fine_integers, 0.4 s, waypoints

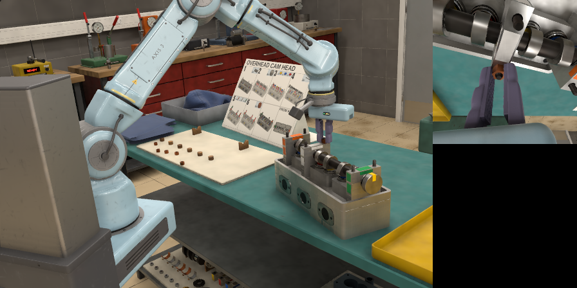R 413 -430 164, 0 -1 -100, 31 95 -1, 12. Base. Camera -688 -627 535, 87 39 -32, 38 -92 -9
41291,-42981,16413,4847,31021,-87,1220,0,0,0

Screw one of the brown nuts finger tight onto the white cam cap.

41447,-43048,16311,8234,30303,-85,29,7,21,3
